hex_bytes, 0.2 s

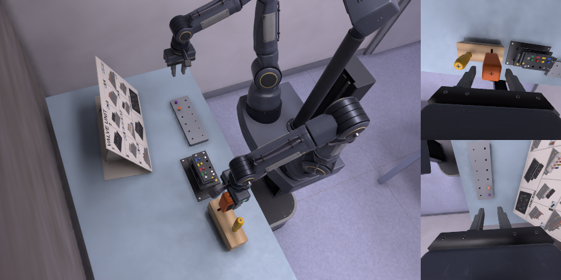R 7 1078 914, 0 100 0, -91 0 -41, 29. L 208 1123 421, 0 100 0, -45 0 89, 67. Base. Camera 1349, 11 86 49, 99 -12 0

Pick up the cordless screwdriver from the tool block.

800800800800800800BBB8008078FB809811800763800800800
